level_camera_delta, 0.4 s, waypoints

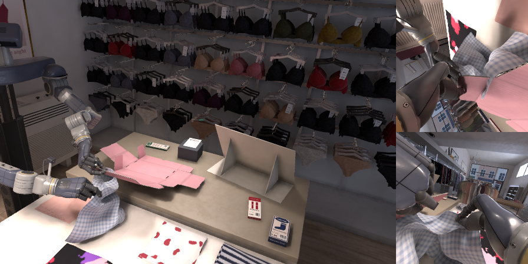R -335 668 857, 64 69 34, 77 -58 -27, 0, tips 11 44 123, 22 42 123, 7 57 130, -10 43 56, -22 42 51. L -342 636 962, 84 53 -9, 28 -30 91, 0, tips 12 -40 124, 25 -49 125, 5 -56 125, -10 -43 56, -22 -42 51. Base. Camera 820, 3 41 91, 100 -7 0

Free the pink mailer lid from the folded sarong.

R500537499500501499500t505512496i499499500m498484492r500500500l500500500 L500538500499500499500t512473488i497508496m500517490r500500500l500500500 B500500500
